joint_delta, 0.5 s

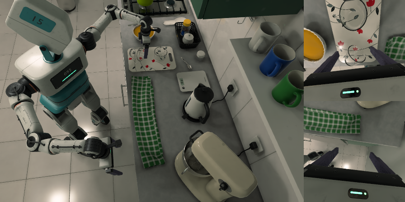R joints 89 23 -59 57 76 -97 -14, 648 -172 172, 22 22 -95, 71 -71 0, 128. L joints 95 107 -81 110 92 -108 50, 252 553 108, -7 4 -100, 73 -68 -8, 128. Torso joints 371. Camera 898 -325 1237, -26 43 -86, 80 59 5

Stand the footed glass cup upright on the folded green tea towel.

R499500500500500501500500 L475447505448535439325500
